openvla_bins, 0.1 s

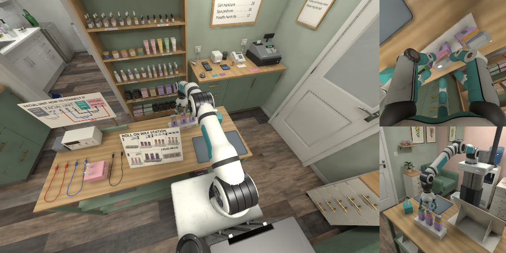R -59 -133 1094, 1 62 78, -30 -74 60, 54, tips 0 -35 146, 34 -11 146, 20 29 146, -20 29 146, -34 -11 146. Base. Head -14 53. Camera 1002, 0 -60 -80

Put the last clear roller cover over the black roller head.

128 127 126 129 127 128 88 128 128 128 128 128 128 128 128 128 128 128 128 128 128 128 128 128 128 128 128
